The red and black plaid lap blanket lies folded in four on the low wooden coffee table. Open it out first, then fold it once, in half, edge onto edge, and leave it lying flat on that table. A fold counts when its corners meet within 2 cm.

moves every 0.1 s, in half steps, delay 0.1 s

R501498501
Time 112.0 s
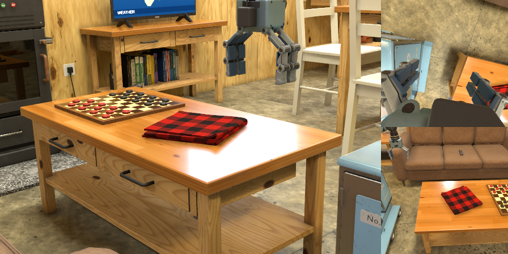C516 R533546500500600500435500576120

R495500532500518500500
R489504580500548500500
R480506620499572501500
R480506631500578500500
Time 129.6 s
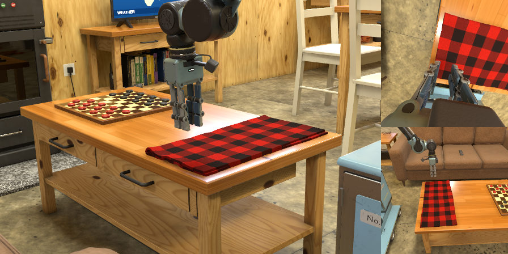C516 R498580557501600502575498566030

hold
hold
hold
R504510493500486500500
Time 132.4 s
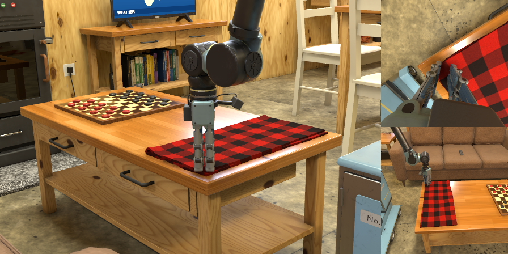C516 R506604546500600500507500600016

R501502501500500500492
R500502500500500500493
R500502500
hold
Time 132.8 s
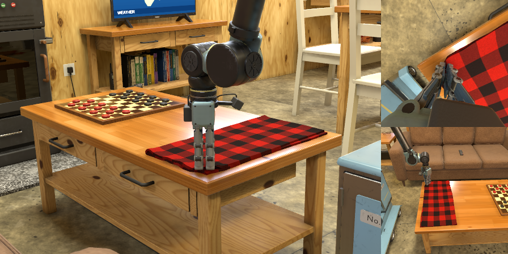C516 R506605546500600500507500600005

hold
R501498501499500501511
R501496501
R501494501
R500494500500500500493
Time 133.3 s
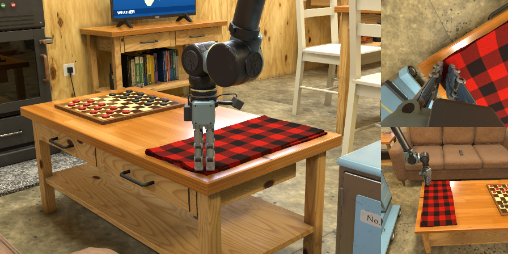C516 R506604546500600500507500600017

hold
R500500500500500500492
R501502501500500500495
R501502501
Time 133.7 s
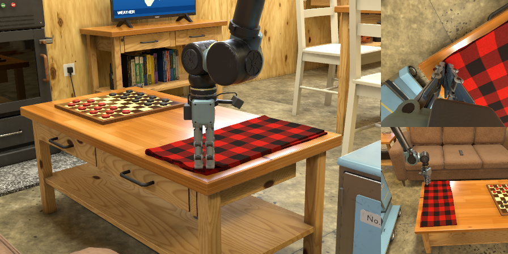C516 R506604546500600500507500600005

hold
hold
hold
R494464508500500500490
R488434517
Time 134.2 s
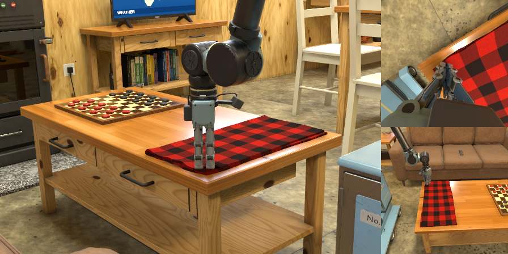C516 R505603546500600500507500600003

R491442514
R496476507
hold
hold
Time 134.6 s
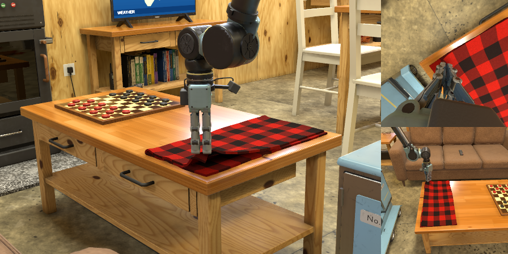C516 R504595548500600500507500600003

hold
hold
R490460518500486500500
R478420535500474500500
R470398546500466500500
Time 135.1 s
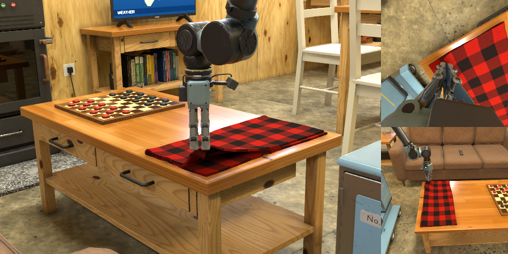C516 R501585552500600500495500600003

R464404552501464501500
R458412560501462501500
R452420566501464501500
R445432573501464501500
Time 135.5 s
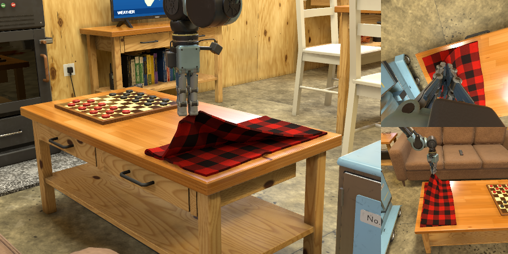C516 R492568564500600500471500596003

R439442578501464501500
R435454585501462501500
R432462585501462501500
R429474588501464501500
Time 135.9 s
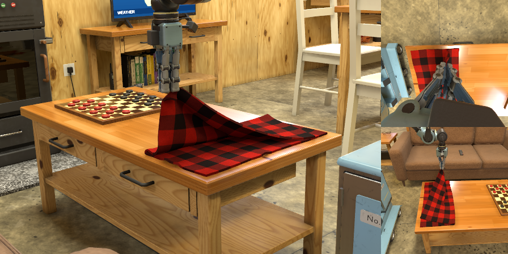C516 R481560578500600500451501587003

R429484588501464501500
R428496592501464501500
R428504589501462501500
R428518589501462501500
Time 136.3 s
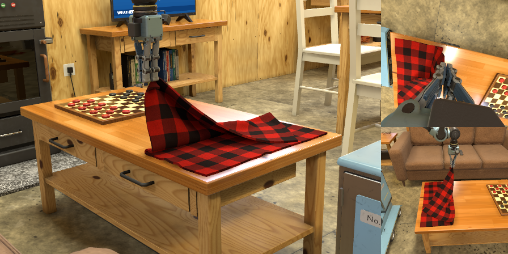C516 R466558595501600499431501573003

R431528587501464501500
R432542585503464503500
R435552580503464503500
R438566574501462501500
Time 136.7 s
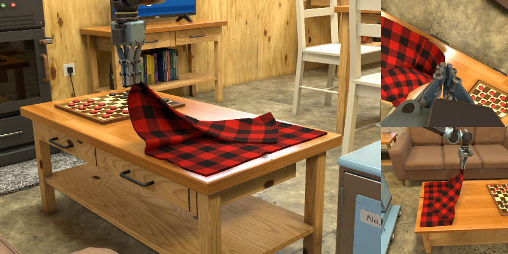C516 R453566612501600500416501554003

R445576567501462501500
R452588557503464503500
R460594550504464504500
R465598542508464506500
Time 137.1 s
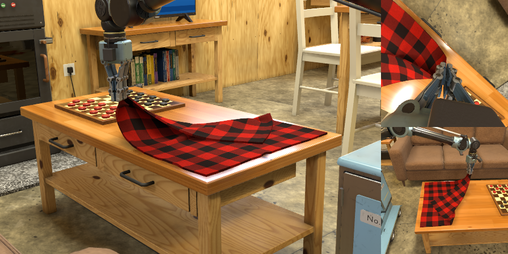C516 R442582623500600500405500531003

R473598535513466510500
R480592525517468514500
R486582520520472514500
R491550511514482509500
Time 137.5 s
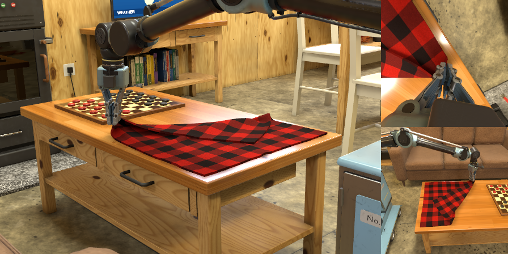C516 R438601629491599509401491509003

hold
R499498501501498501500
R500498500
hold
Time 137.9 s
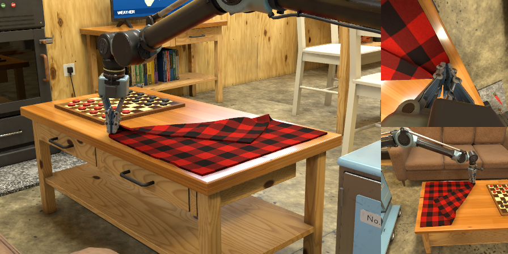C516 R437603629489599512401489506003

hold
R501494501497500500515
R501490501497500500533
R501488501499498499500
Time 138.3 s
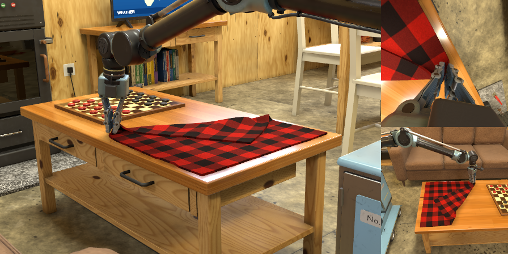C516 R437602629490599511401489506036

R500482500499498499500
R490448501497500497500
R483418503
R486432503499500499500
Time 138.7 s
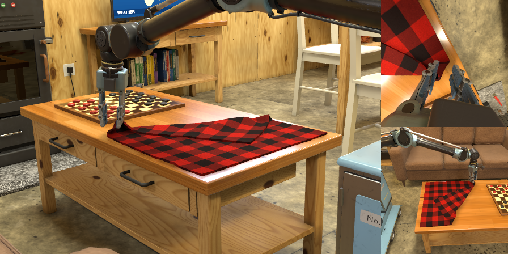C516 R435591629491599509401491506036

R496470501
hold
hold
hold
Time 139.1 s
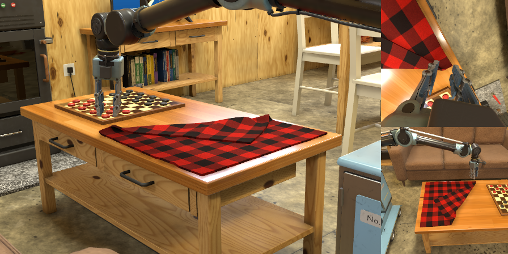C516 R434589629491599509401491505036

R548500487493516496500
R594500470487532493497
R624496461485540490500
R621498458485540490500
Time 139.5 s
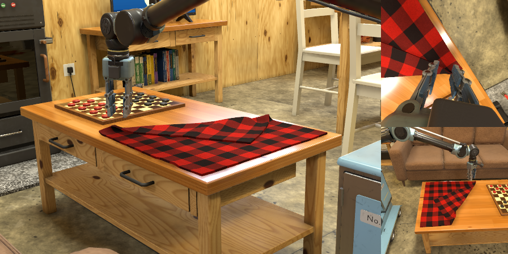C516 R452590624497600503403497526033

R622496459490542493500
R622494459494542497500
R621492458496540499500
R622494459497540497500
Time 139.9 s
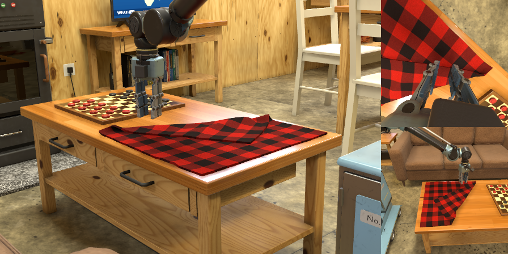C516 R476589616499600500414499552033

R621494458497540497497
R621494458499540499500
R621494458499540499500
R622494459499540499500
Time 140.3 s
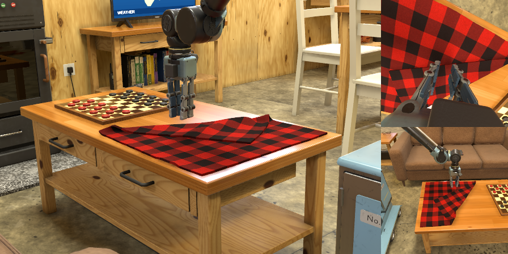C516 R500588608499600501432499573030

R621494458499540499500
R622494459499540499500
R621494458499540499500
R614496462496538499497
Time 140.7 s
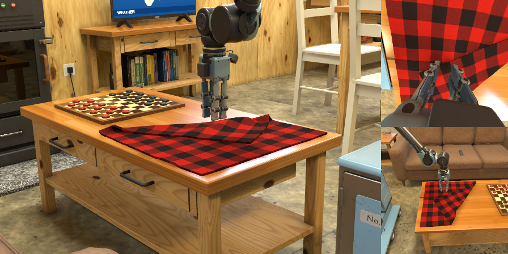C516 R521587601499600501451499587030

R575496474499526499500
R533498491
R504500499499502499500
hold
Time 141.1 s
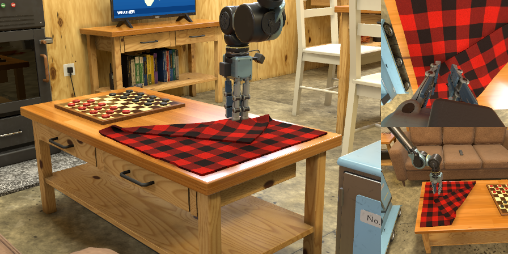C516 R530587597499600500462500592027

hold
hold
hold
R521534513500502500500
R538570525500506500500
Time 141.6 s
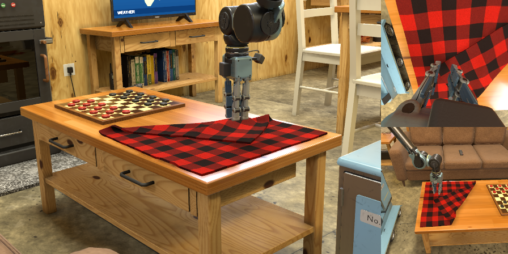C516 R531589598500600500462500593027

R538588525500506500500
R521578513500504500500
R507556504
R503534503
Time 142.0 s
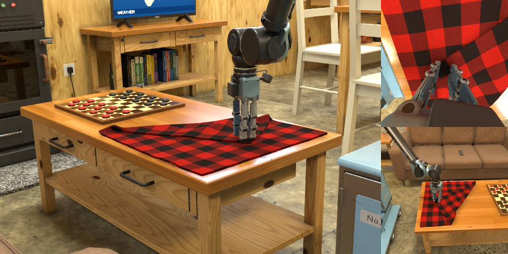C516 R536605601500600500465500594027

R503514500
hold
hold
hold
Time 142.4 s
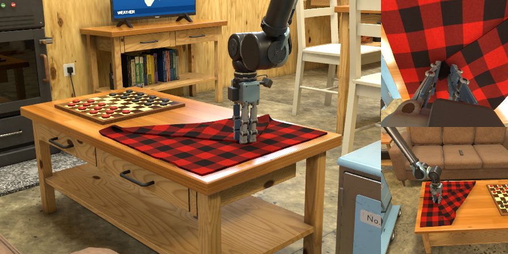C516 R536605601500600500465500594027

R501502501
R501496501499500499490
R503498500499500499490
R501502501500500500490
R501504501500500500492
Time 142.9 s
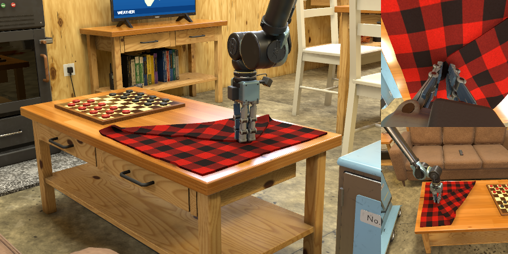C516 R536605601500600500465500594013

R500502500500500500493
R500502500
hold
hold
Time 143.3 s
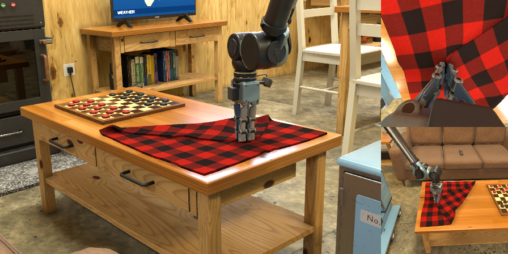C516 R536605601500600500465500594006

hold
R500500500500500500511
R500496500
R501494501
R501494501500500500493
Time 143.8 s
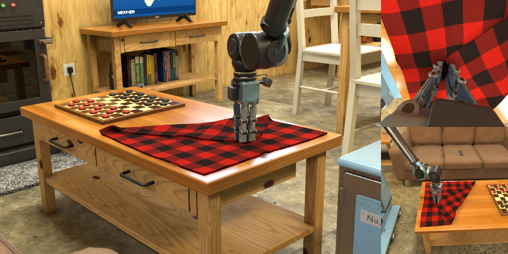C516 R536604601500600500465500594017

hold
R500500500500500500493
R500502500499500501495
hold
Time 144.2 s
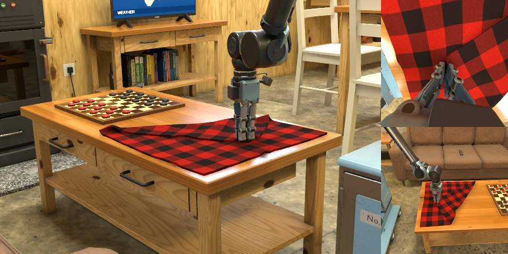C516 R536604601500600500465500594005

R503500500
hold
R501500501500500500490
hold
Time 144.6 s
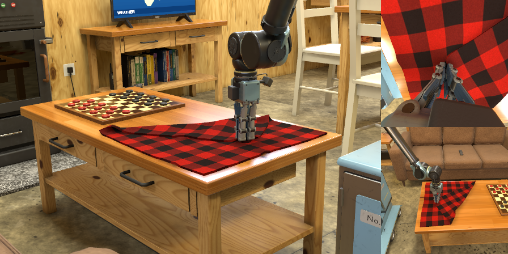C516 R536604601500600500465500594004

hold
hold
R500470511
R498444521
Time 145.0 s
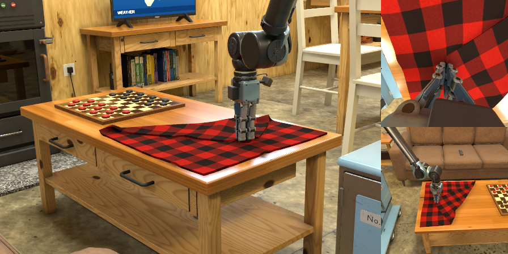C516 R536603602500600500465500594004

R498450518
R500480508
hold
hold
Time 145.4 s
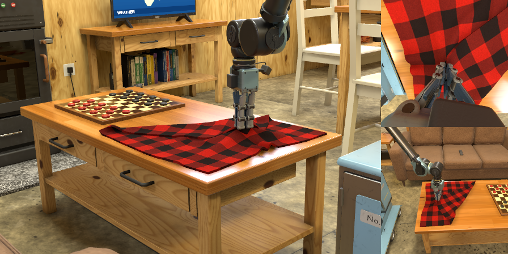C516 R536596604500600500465500594004

hold
R502524490
R503548480
R503552483
R502538493
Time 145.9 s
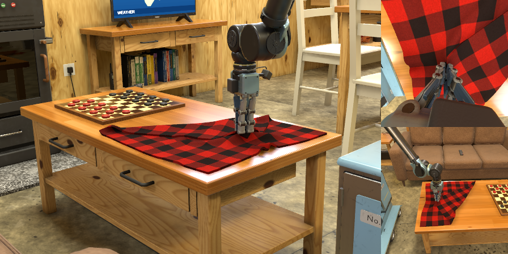C516 R536603602500600500465500594004

R501520499
R500508500500500500510
hold
R501506501500500500518
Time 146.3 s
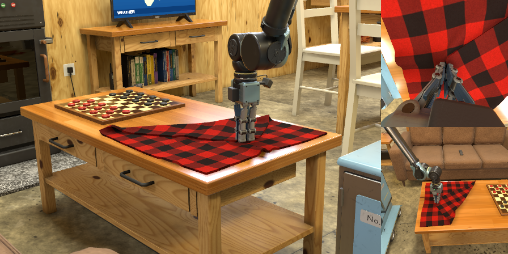C516 R536605601500600500465500594013

R501506501
R501504501
hold
hold
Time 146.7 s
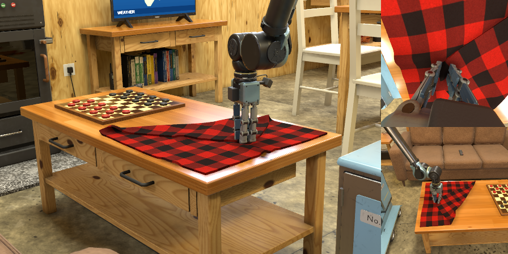C516 R536605601500600500465500594026

R500502500
R500498500
hold
R501500501500500500490
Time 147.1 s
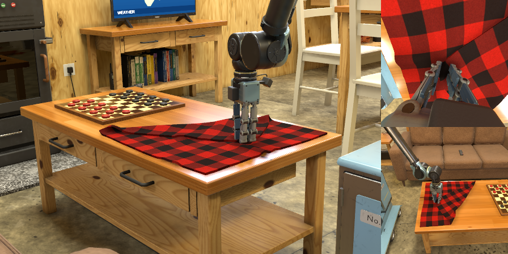C516 R536605601500600500465500594027

R501500501500500500490
R501502501500500500490
hold
R500502500500500500493
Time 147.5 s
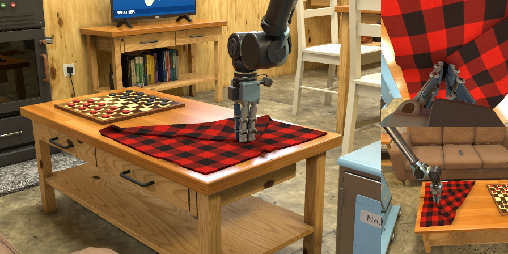C516 R536605601500600500465500594014

R500500500500500500493
hold
hold
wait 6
R501502501
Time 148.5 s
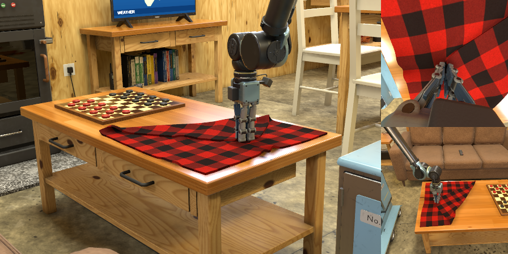C516 R536605601500600500465500594006

hold
hold
hold
hold
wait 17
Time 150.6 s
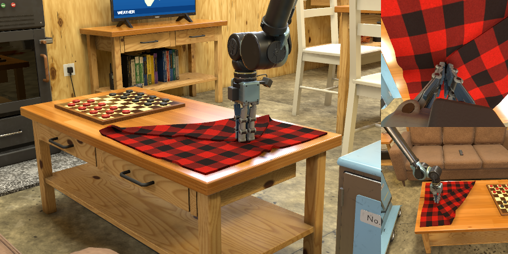C516 R536605601500600500465500594006

hold
hold
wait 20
R500506500
R500510500
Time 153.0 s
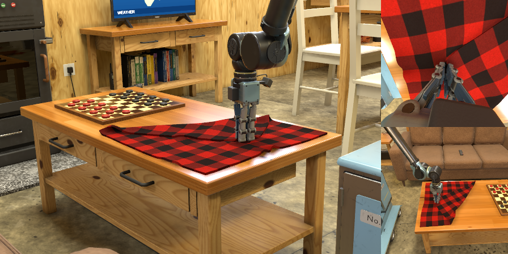C516 R536605601500600500465500594006

R501510501
R501508501499500501508
hold
R500508500500500500517
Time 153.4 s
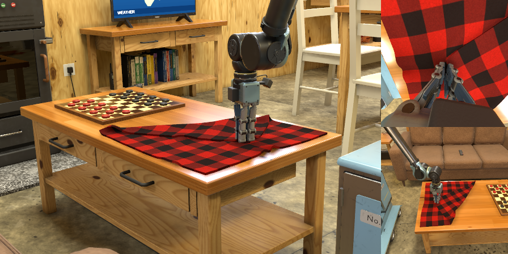C516 R536605601500600500465500594014

R500506500
hold
hold
R501506501500500500514
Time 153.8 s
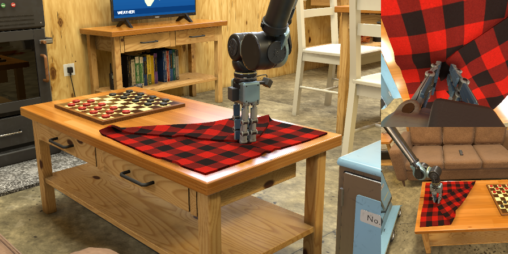C516 R536605601500600500465500594027

hold
hold
R501504501
R501500501
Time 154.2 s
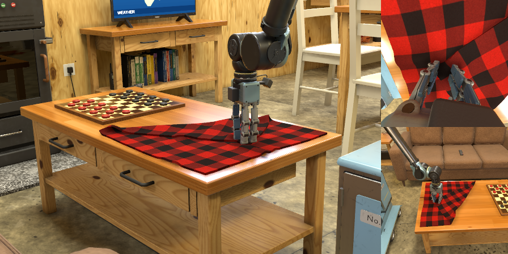C516 R536605601500600500465500594040

R500484500
R497462500500500500494
R489442497
R483438494
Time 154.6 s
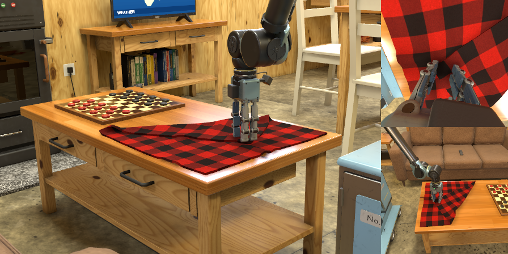C516 R536600601500600500465500594035

R486456494
hold
hold
hold
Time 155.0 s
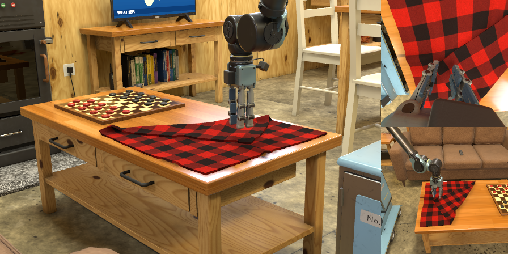C516 R534593600500600500465500594036

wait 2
R507520502499500501495
R516540502499500501492
R517548503
R513540502
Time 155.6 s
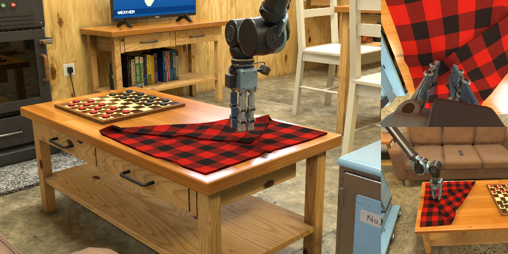C516 R535598600499600500465500594028

R507530502
R503522500
R500512500
R500506500
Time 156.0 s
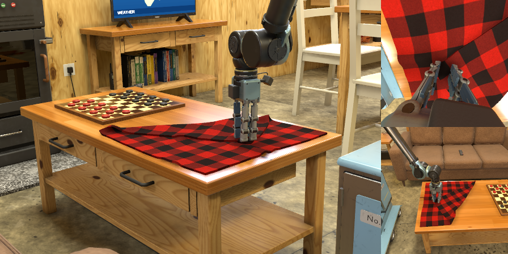C516 R536604601499600500465500594028

hold
R501502501500500500493
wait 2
R500502500500500500504
hold
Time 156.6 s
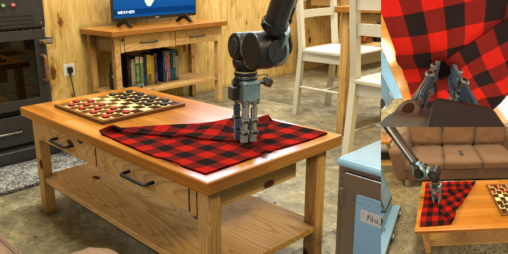C516 R536604601500600500465500594028

hold
R501502501500500500497
hold
hold
